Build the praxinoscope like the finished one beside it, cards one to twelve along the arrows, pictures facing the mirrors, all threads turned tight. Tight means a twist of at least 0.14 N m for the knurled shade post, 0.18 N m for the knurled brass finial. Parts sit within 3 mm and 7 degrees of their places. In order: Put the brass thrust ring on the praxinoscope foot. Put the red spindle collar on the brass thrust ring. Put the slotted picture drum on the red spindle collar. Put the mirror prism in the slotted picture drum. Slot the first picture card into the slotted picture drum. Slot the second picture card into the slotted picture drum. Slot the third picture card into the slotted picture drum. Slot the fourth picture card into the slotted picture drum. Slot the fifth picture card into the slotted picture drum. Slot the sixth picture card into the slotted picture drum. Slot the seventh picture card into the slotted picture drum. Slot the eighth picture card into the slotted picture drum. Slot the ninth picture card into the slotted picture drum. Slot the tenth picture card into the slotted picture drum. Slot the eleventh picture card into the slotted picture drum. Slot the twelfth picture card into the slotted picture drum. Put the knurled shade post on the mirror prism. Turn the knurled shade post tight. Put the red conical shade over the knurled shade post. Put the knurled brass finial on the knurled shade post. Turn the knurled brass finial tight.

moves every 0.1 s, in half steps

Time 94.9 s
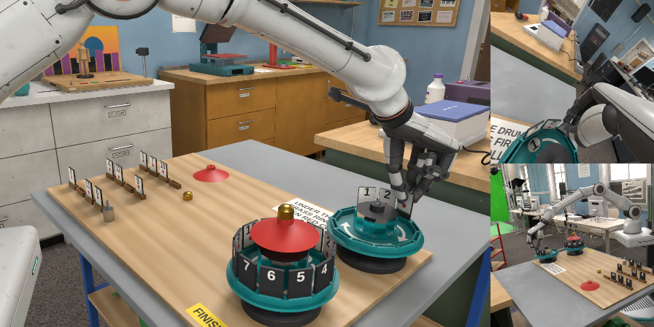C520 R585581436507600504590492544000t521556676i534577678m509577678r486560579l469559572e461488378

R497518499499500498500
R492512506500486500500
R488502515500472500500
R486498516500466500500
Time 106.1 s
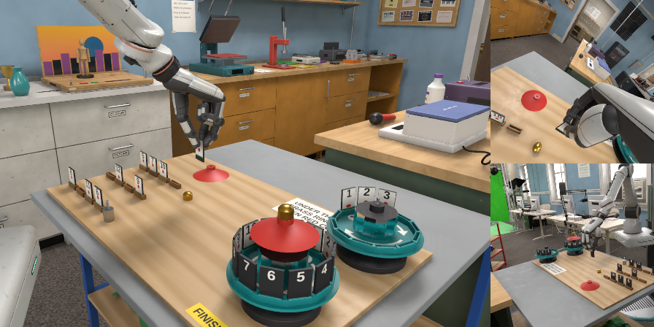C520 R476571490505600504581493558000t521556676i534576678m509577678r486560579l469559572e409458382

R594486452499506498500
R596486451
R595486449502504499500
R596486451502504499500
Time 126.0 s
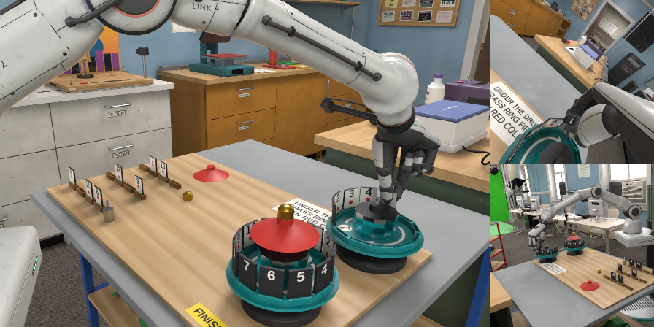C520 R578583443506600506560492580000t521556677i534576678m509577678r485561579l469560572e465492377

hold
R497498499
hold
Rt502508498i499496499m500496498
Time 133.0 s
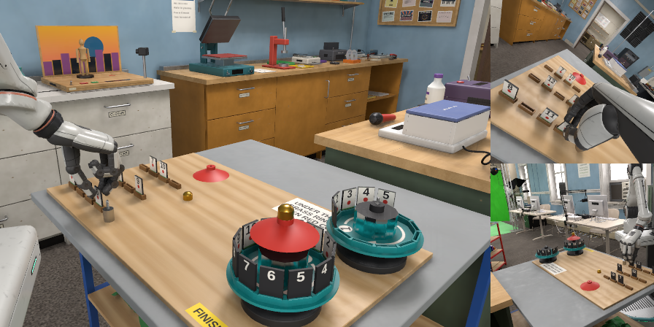C520 R412598475506600506575492566008t522552677i533581678m509582678r486557594l469555584e392456381

Rt500505500i500494500m500495500
Rt500505500i500494500m500495500
Rt499500500i500498500m500495500
Rt500503499i500497499m500499499
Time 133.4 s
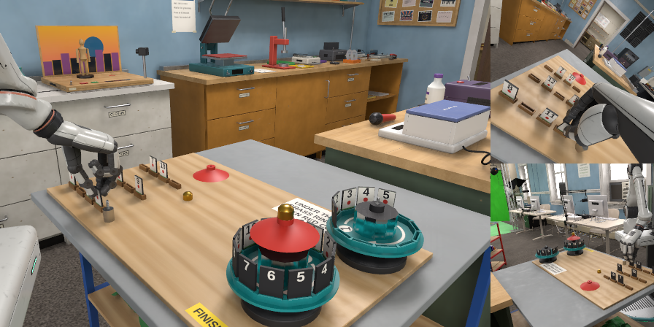C520 R412598475506600506575492566001t522554677i534576679m509577679r486557594l469555584e392456381

Rt501508497i499496498m500498498r500501497l501501498
Rt501512496i499495498m500497498r500500496l501501496
Rr500500496
R502486499i499493498m499496498r500500496l501501496
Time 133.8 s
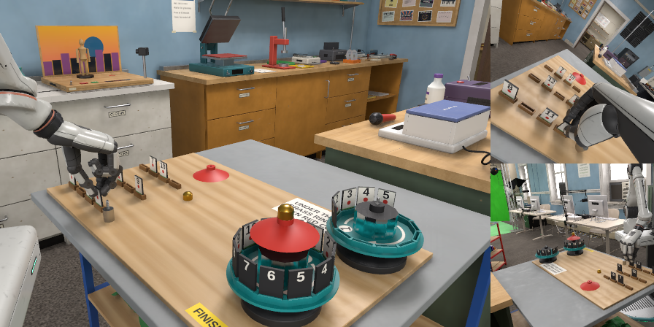C520 R412598475506600506575492566000t522556676i534576679m509577678r486557590l470556581e392456381

R502468499r500500496l501501497
R524462494r500501496l501501497
R560470485500502500500r500501496l500501497
R587478478500504500500
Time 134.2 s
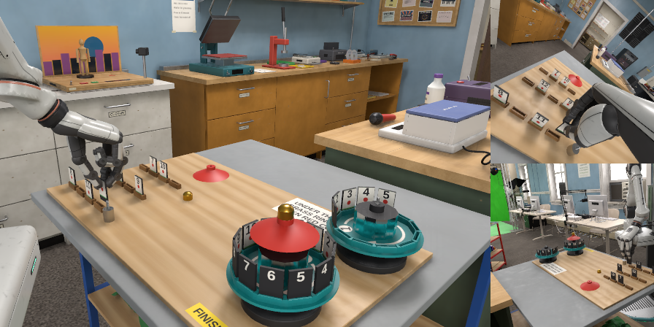C520 R418591474506600506575492566000t521555677i534575679m508577678r486558585l470558577e394454374

R600480476500504500500i498495498r499501496l500501497
R603478474500504500500
R602476475500506500500r499501497l500501497
R602478475499506498500
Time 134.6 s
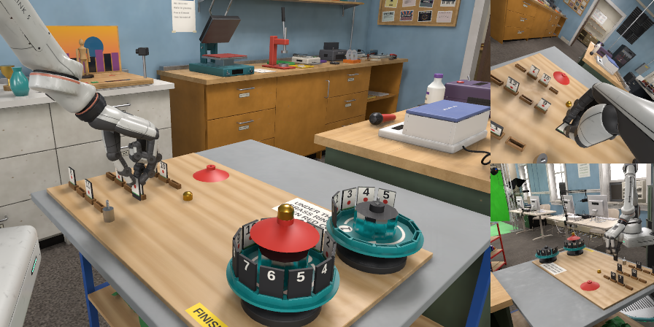C520 R440587468505600505577493563000t521555677i534576679m508577678r486558581l469559574e398453368

R603478476501506497500r500502498
R604476476
R604476476499504498500
R603476476499506498500
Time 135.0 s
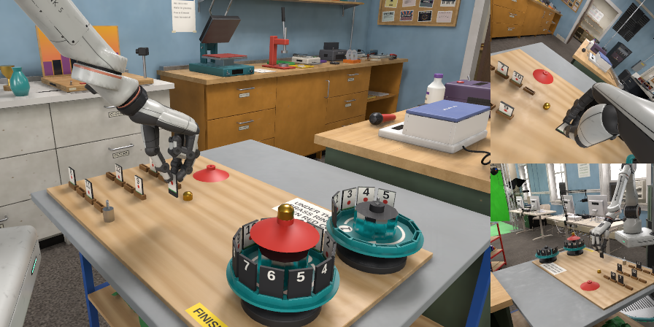C520 R463582463505600505579493561000t521555677i534576679m508577678r486560580l469559572e402453367

R600476476501506497500
R600476476501506497500
R604474476
R603474474499504498500
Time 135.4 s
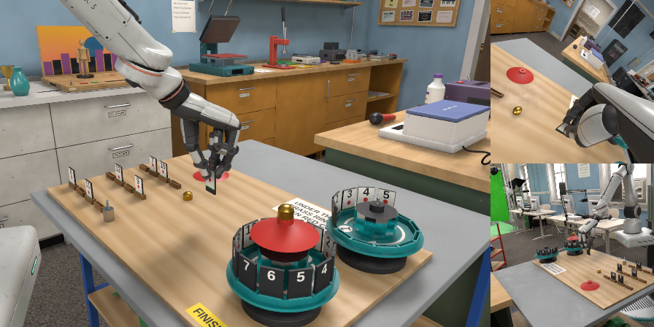C520 R485578458505600505581493558000t521555677i534576679m508577678r486560580l469559572e407454368

R605474473499506498500
R602474475501506497500
R606474475501506497500
R603474474499504498500
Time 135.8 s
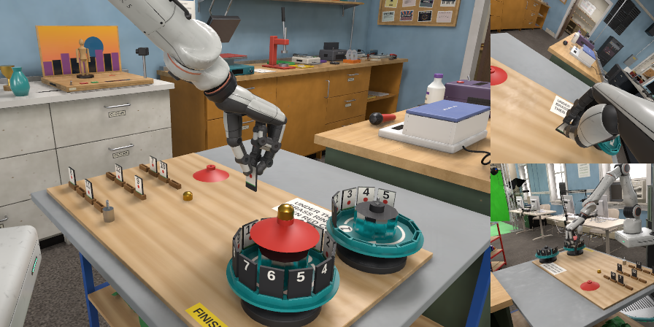C520 R509573453505600505583493555000t521555677i534576679m508577678r486560580l469559572e415456370

R602474475499504498500
R605474473501504497500
R604478471501504497500
R601478473499506498500
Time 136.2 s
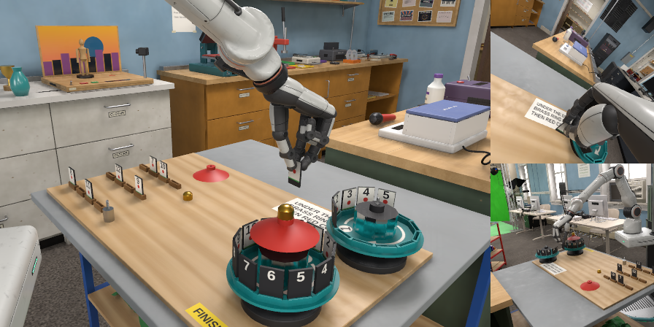C520 R531568448505600504585493553000t521555677i534576679m508577678r486560580l469559572e426460373

R602476475
R602476475501504497500
R602478475501506497500
R600478476
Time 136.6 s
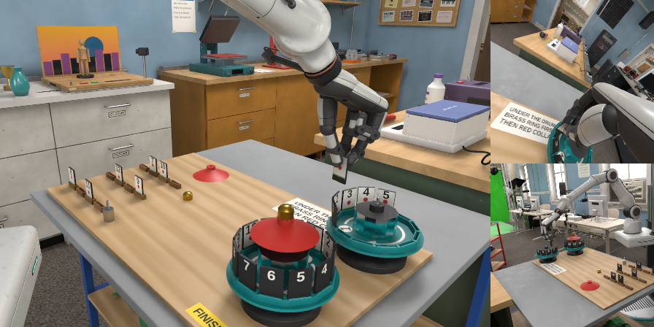C520 R554564443505600504587494550000t521556677i534576679m508577678r486560580l469559572e439467375

R600478476500504496500
R600482476501506497500
R600488476501506497500
R582518480501506497500
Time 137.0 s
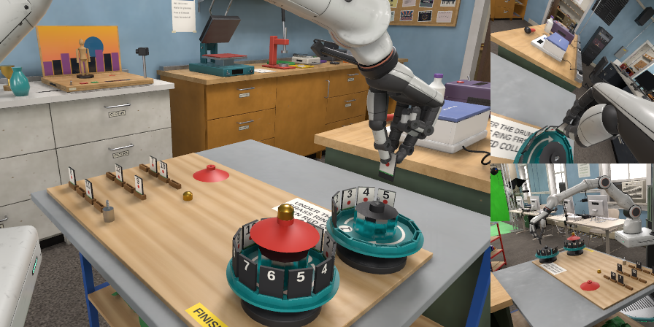C520 R577560438505600504588494547000t521556677i534576679m508577678r486560580l469559572e453478376

R552560487t502511497i498494497r500501499
R521580494
R505568497
R497548499
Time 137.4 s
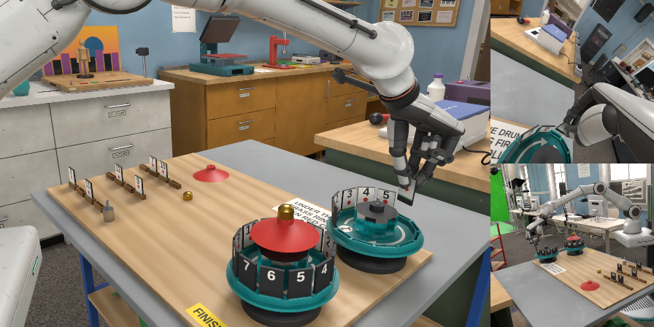C520 R585574436505600504589494545000t521556677i533576678m508577678r486561579l469559572e461487377

R496530500
R497516499499502498500
R497508499
R497504499
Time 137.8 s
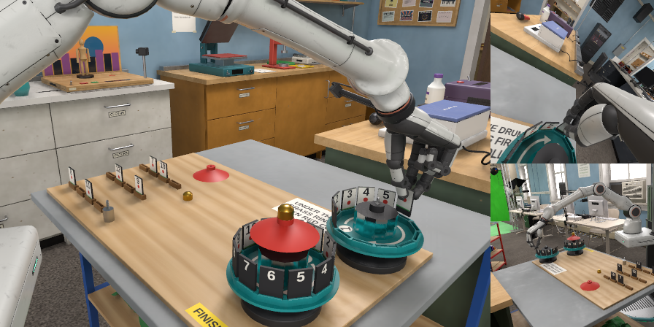C520 R584579436506600503589493545000t521556677i533576678m508577678r486561579l469559572e461487378

hold
R499500498
hold
hold
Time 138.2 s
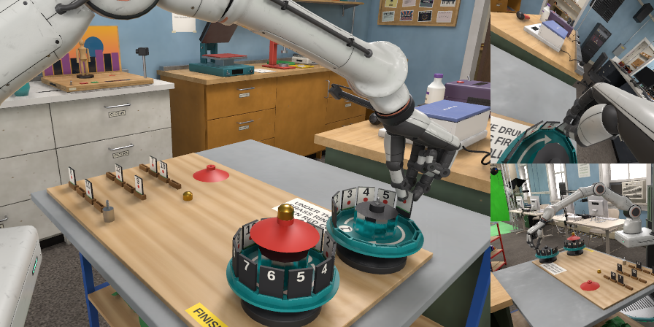C520 R585580436506600503589493545000t521556677i533576678m508577678r486561579l469559572e461488378

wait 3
R496496497
R495496498
hold
hold
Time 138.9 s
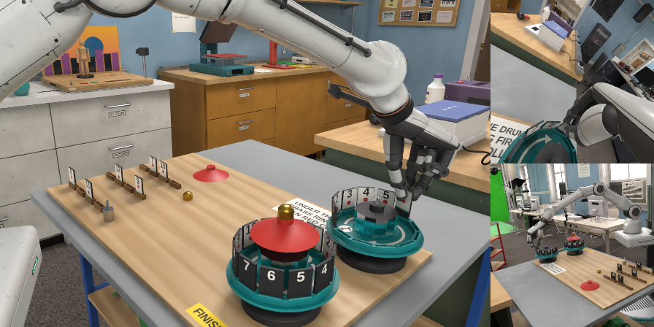C520 R584580436506600503589493545000t521556677i533576678m508577678r486561579l469559572e461487378

R499498498
R500502500498502501500
R501506502497504499500
R501514502497504499500
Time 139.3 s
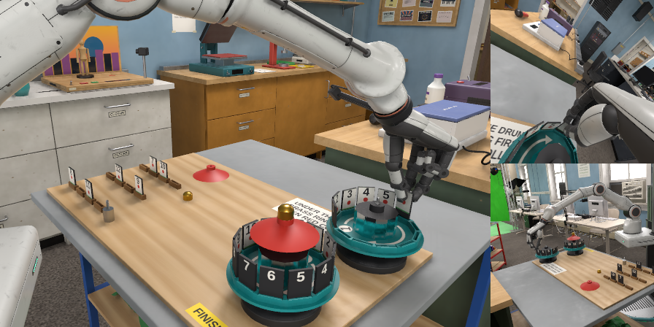C520 R584581436506600502590493543000t521556677i533576678m508577678r486561579l469559572e461488379

R497520499498500501500
R492514506500486500500
R489502513500472500500
R486496516500466500500
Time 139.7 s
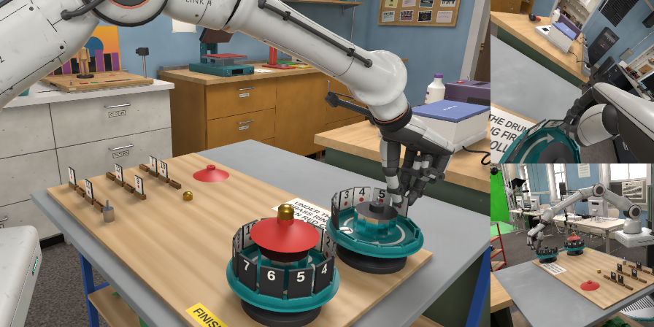C520 R583583439506600501584494555000t521556677i533576678m508577678r486561579l469559572e462490379

R486498516502466499500
R483498515502466499500
R482498514503466501500
R482496514503466501500
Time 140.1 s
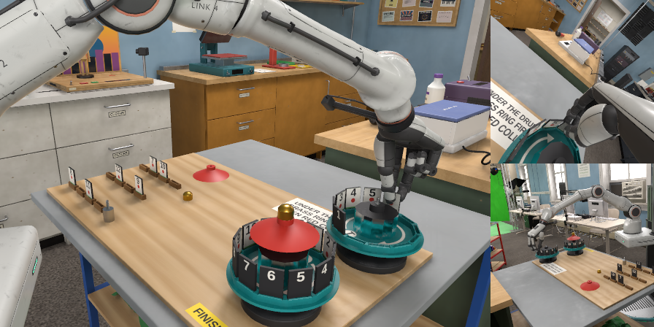C520 R580583442506600503567494574000t521556677i533576678m508577678r486561579l469559572e464492378

R481496512503468501500
R488496506503480501500
hold
R498498496501500502500
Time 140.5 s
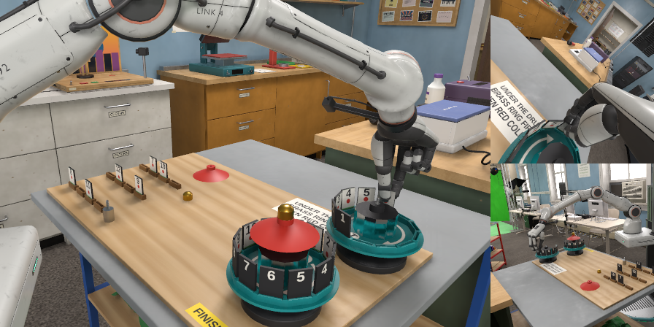C520 R578583444505600504557493582000t521556677i533576678m508577678r486561579l469559572e466494377

hold
hold
hold
hold
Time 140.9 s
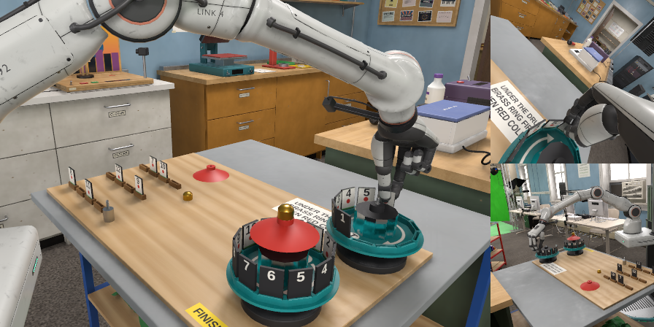C520 R578583444505600504557494582000t521556677i533576678m508577678r486561579l469559572e466494377

hold
hold
Rt501509497i499495498
Rt501504499i500498499m500498499
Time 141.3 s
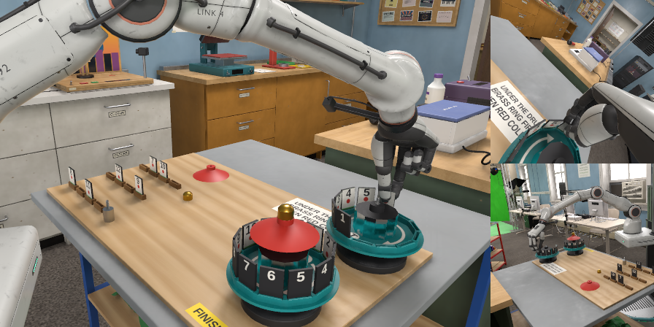C520 R578583444505600504557494582000t521556677i533576678m508577678r486561579l469559572e466494377

Rt500499500i500501500m500501500
Rt500499500
Rt500498500i500501500m500502500
Rt500498500i500502500m500502500
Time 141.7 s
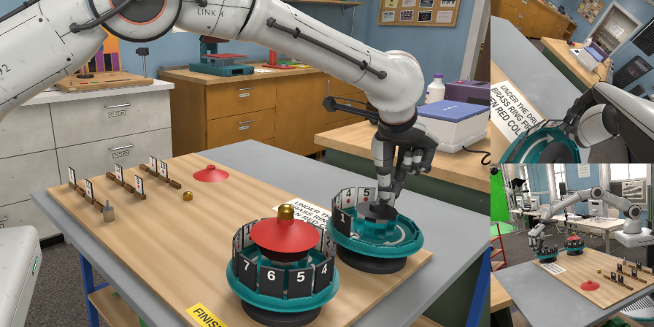C520 R578583444505600504557494582004t521554677i533578678m508579678r486561579l469559572e466494377

Rt500496500i500505500m500504500r500500501l500500501
Rt500494500i500507500m500505500r500496504l500499502
Ri500505500r500497509l501497507
Rr500499506l501498504
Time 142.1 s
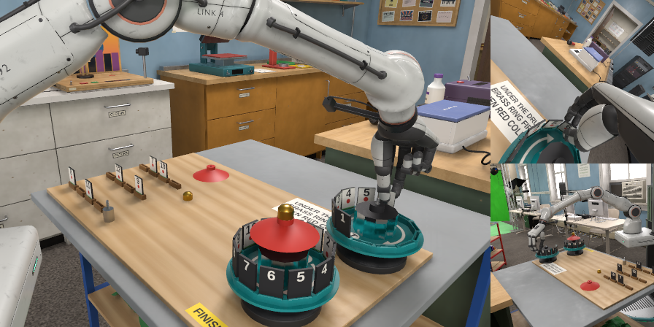C520 R578583444505600504557494582015t521548677i533585678m508584678r486557586l469557577e466494377

Rr500500504l501498507
Rr500500503l501499506
R497494499l501499506
R497470499r500500503
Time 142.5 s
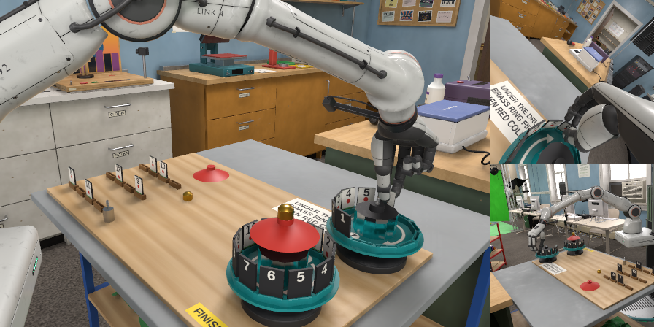C520 R577583444505600504557494582016t521547677i533585678m509585678r486558590l470555584e466494377

R497442499r500500503
R475438513500502500500r500500503
R446454530
R424480546500504500500
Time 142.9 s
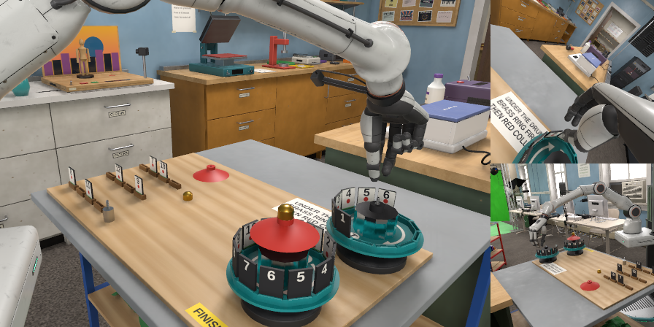C520 R570572449505600505559493581016t521547677i533585678m508585678r486557593l470555585e460486377

R412498552500504500500
R408508554500504500500
R410508553
R408510554499504503500
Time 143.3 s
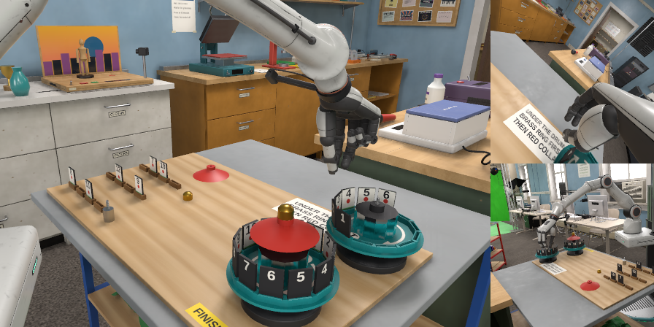C520 R551574461506600505561493579016t521547677i533585678m508585678r486557593l470555585e448475381

R410510553499504503500
R410508553500502500500
R412506552500502500500
R412508552501504502500
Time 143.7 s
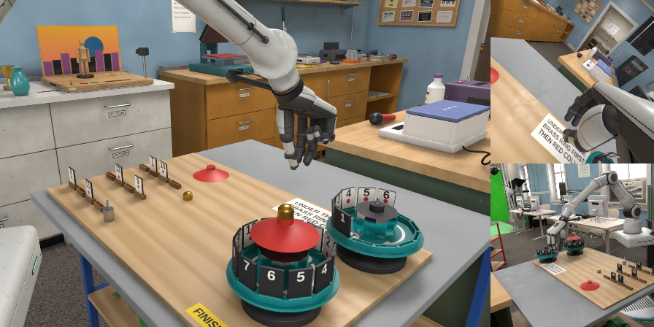C520 R531576473506600505564493577016t521547677i533585678m508585678r486557593l470555585e438469384

R410510553501504502500
R410508553
R412506552500504500500
R410506553
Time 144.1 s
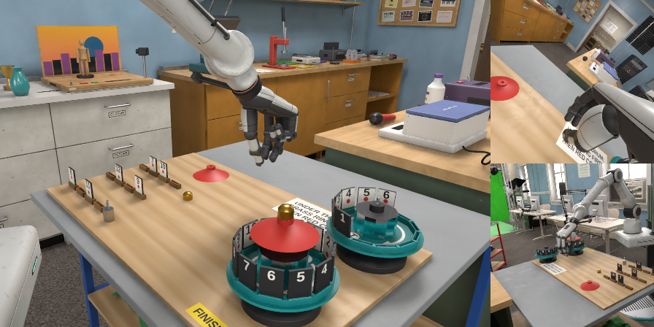C520 R511578485506600505566493575016t521547677i533585678m508585678r486557593l470555585e429466387

R408508554501504502500
R411510550501504502500
R408508554503504501500
R408508554
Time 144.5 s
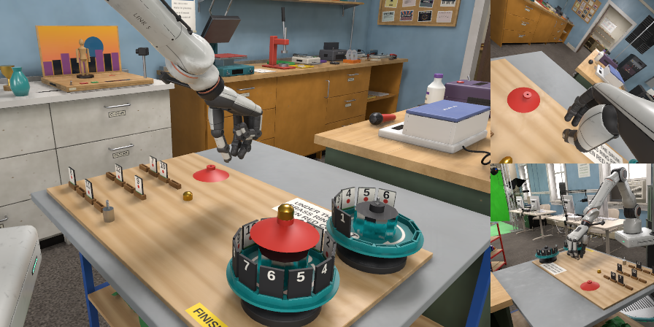C520 R492581497506600505568492573016t521547677i533585678m508585678r486557593l470555585e422465392

R410508553500504500500
R409510551
R410508553501504502500
R412508552501504502500
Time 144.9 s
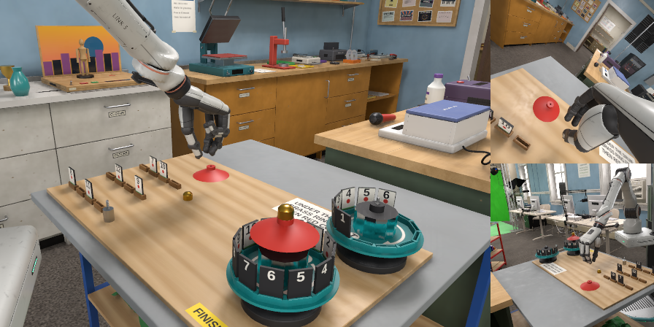C520 R472583510506600505570493571016t521547677i533585678m508585678r486557593l470555585e415467397

R412510552500504500500
R408510554502504499500
R412508552503504501500
R411508550501504502500
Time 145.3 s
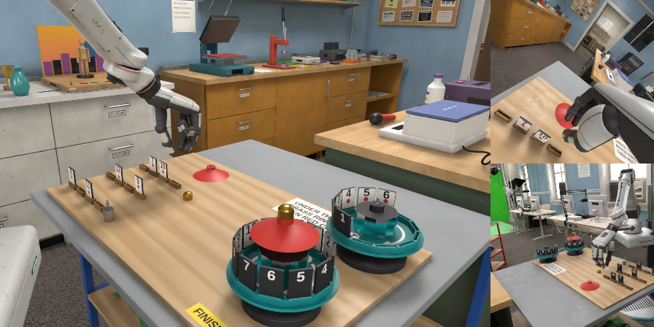C520 R452585522506600505573492568016t521547677i533585678m508585678r486557593l470555585e408470405

R410508553
R414512551502502499500
R423518546502504499500
R446532530
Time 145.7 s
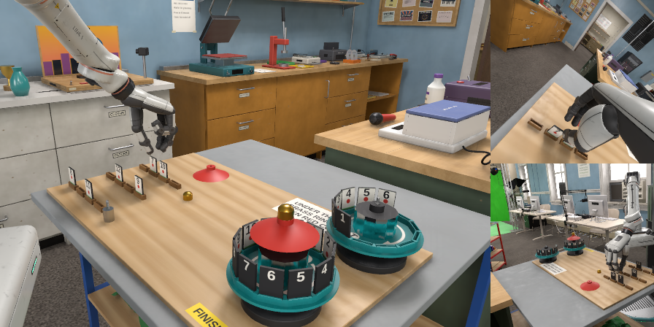C520 R434589533506600505574492566016t521547677i533585678m508585678r486557593l470555585e401476413

R479544511
R499540498
R503526496
R501514497
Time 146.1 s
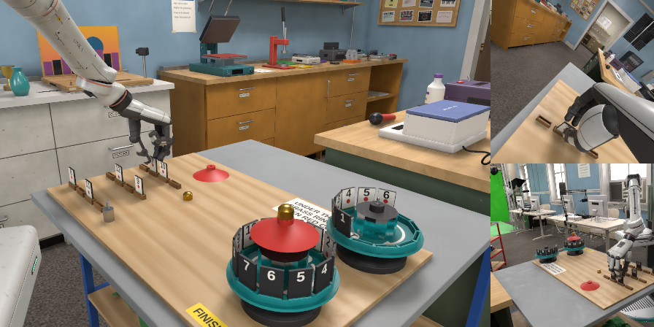C520 R433597533506600505574492566016t521547677i533585678m508585678r486557593l470555585e400480417

R501506497
R501500497
hold
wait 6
Rt500505500i500495500m500495500
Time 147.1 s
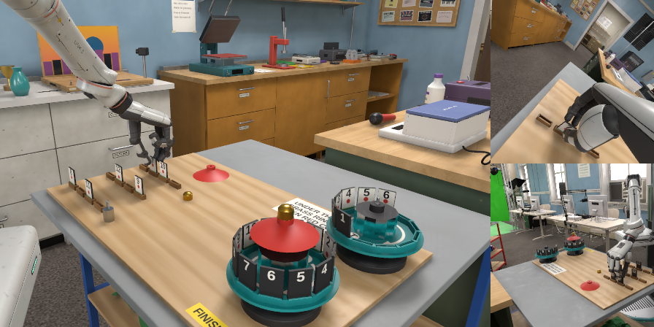C520 R433598533506600505574492566016t521547677i533585678m508585678r486557593l470555585e400480417

Rt500506500
Rt500506500i500494500m500495500
Rt500505500i500494500m500495500
R501498497t500505500i500494500m500495500
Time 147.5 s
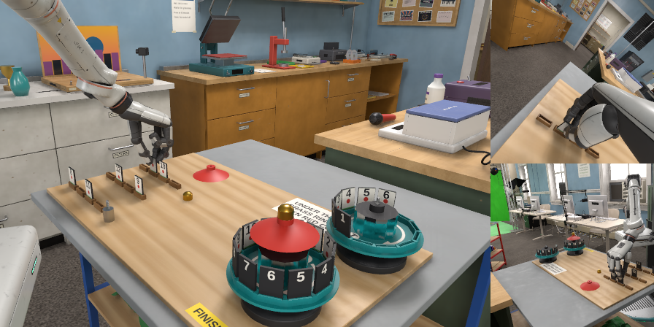C520 R433598533506600505574492566003t521554677i534578678m508578678r486557593l470555585e400480417

Rt500501500i500497500m500498500
Rt500505498i499498499m500499499l500500499
Rt501509497i499497498m500498498r500500496l500500497
Rt501511496i499496498m500496497l501500496
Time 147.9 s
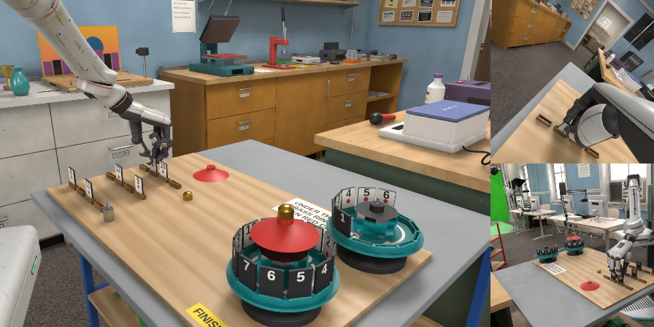C520 R434598533506600505574492566000t521555677i533577678m509577678r486557592l470555584e400480417

Rr500500496l501501496
R499490498t501510497i499494498m500495498r499500496l501501496
R499472498r499500496l501501496
R502450499r500501496
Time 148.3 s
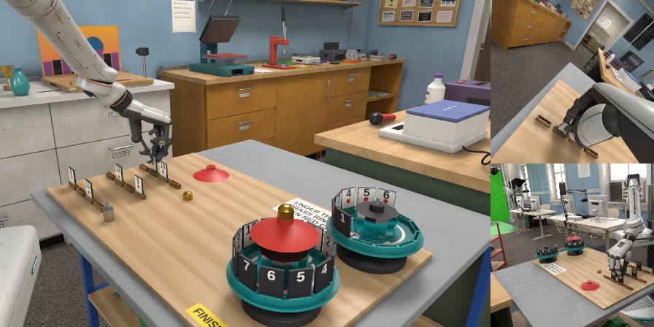C520 R434595533506600506574492566000t521556676i534576678m509577678r486557586l470557578e400479416

R501430497500502500500r500501496l500501497
R513420491
R542430472500502500500r500501496l500501497
R568450454498504501500
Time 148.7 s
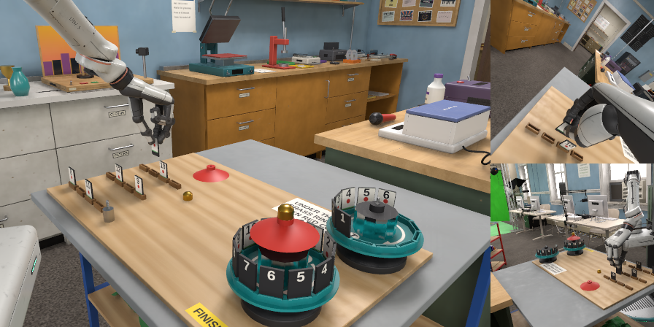C520 R438580531507600506575491565000t521556677i534576678m509577678r486558582l469558575e401473409

R582470445498504501500r499502498l500501498
R587484442500504500500
R592488439500504500500
R592486439498504501500r500502499l500501499
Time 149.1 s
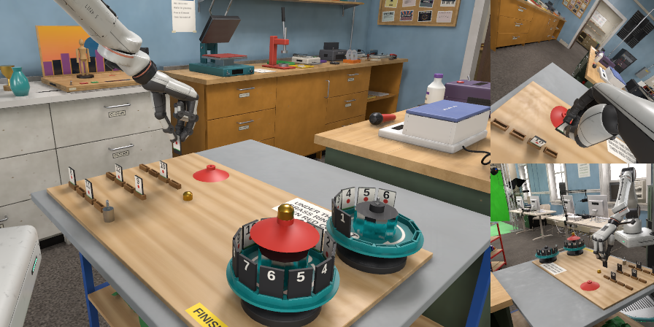C520 R457576518506600506577492563000t521556677i534576678m509577678r486560580l469559573e407467401

R589484441498506501500
R588484439
R590486438499504498500
R589486441499504498500
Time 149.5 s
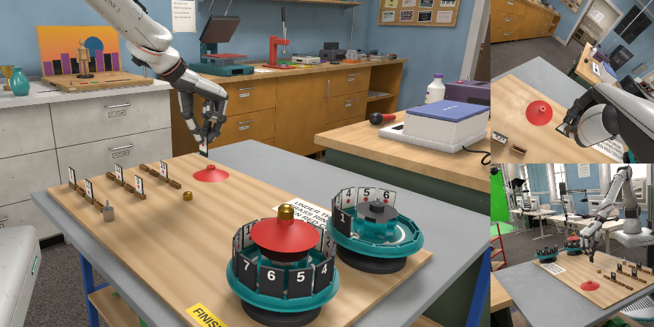C520 R477573506506600505579493561000t521556677i534576678m509577678r486561579l468560572e413464394

R591486440500506500500
R589484441
R591484440499504498500
R591484440501506497500
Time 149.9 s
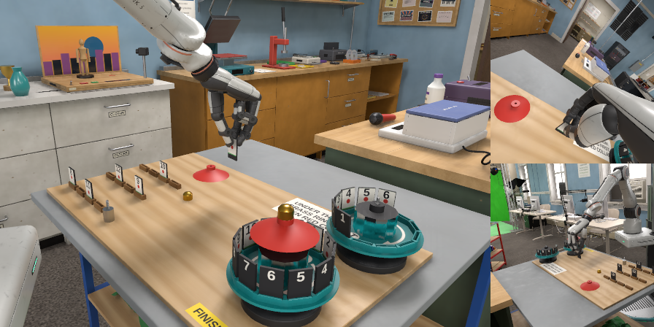C520 R497570493506600504581493558000t521556677i534576678m509577678r486561579l468560572e419463389

R588484439
R590484438499504498500
R589484441499506498500
R591486440500506500500
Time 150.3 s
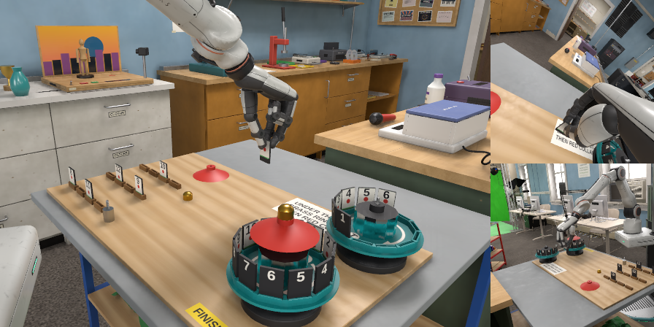C520 R517567480506600504583493555000t521556677i534576678m509577678r486561579l468560572e425463385

R588484439500504500500
R590484438499504498500
R590484438499504498500
R589486441499504498500
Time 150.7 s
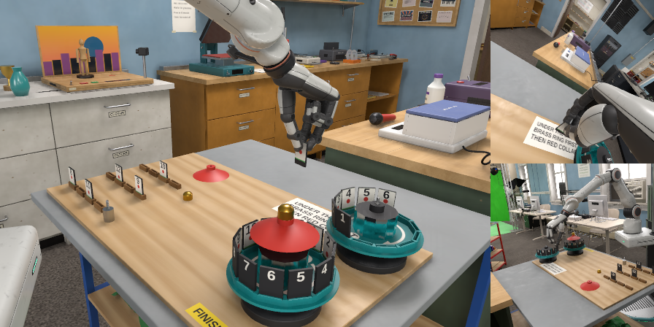C520 R537564467505600504584493553000t521556677i534576678m509577678r486561579l468560572e433466382

R590486438501506497500
R588486439501506497500
R590484438
R589486441500504500500
